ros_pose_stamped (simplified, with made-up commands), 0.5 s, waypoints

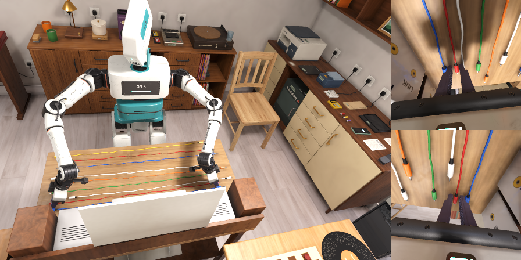R 596 -439 16, 1 -43 -90, 100 1 1, 19. L 595 372 18, -1 42 -91, -100 -1 0, 20. Base. Camera 1222 -79 1151, -65 27 -71, 23 96 16
right_pose: {position: {x: 0.5962, y: -0.4389, z: 0.0160}, orientation: {x: 0.688, y: 0.692, z: -0.152, w: 0.157}}
right_gripper: {position: 0.0189}
left_pose: {position: {x: 0.5948, y: 0.3721, z: 0.0182}, orientation: {x: -0.694, y: 0.686, z: 0.156, w: 0.151}}
left_gripper: {position: 0.0197}
base: {forward: 0.0000, left: 0.0000, turn_left: 0.000}

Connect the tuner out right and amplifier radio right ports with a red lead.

right_pose: {position: {x: 0.5963, y: -0.4389, z: 0.0140}, orientation: {x: 0.688, y: 0.693, z: -0.151, w: 0.155}}
right_gripper: {position: 0.0000}
left_pose: {position: {x: 0.5949, y: 0.3721, z: 0.0142}, orientation: {x: -0.692, y: 0.689, z: 0.151, w: 0.152}}
left_gripper: {position: 0.0000}
